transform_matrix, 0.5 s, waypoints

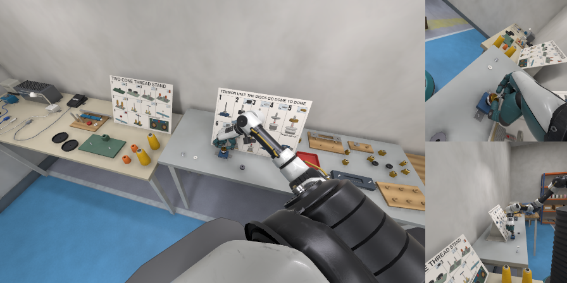R 435 -347 56, -2 5 -100, 67 74 3, 10, tips 17 29 106, 18 65 107, 6 44 73, -10 40 65, -21 39 58. Base. Head -32 50. Camera 57 -46 688, 54 -34 -77, -53 -85 0
matrix: -0.742 0.670 -0.015 0.435 0.668 0.742 0.055 -0.347 0.048 0.031 -0.998 0.056; gripper: 0.010; thumb: 0.017 0.029 0.106; index: 0.018 0.065 0.107; middle: 0.006 0.044 0.073; ring: -0.010 0.040 0.065; little: -0.021 0.039 0.058
base: 0.000 0.000 0.000
head: -0.560 0.873

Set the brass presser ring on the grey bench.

matrix: -0.740 0.673 -0.024 0.435 0.671 0.740 0.050 -0.347 0.051 0.020 -0.998 0.053; gripper: 0.012; thumb: 0.017 0.027 0.107; index: 0.017 0.066 0.107; middle: 0.006 0.044 0.075; ring: -0.010 0.040 0.067; little: -0.021 0.039 0.060
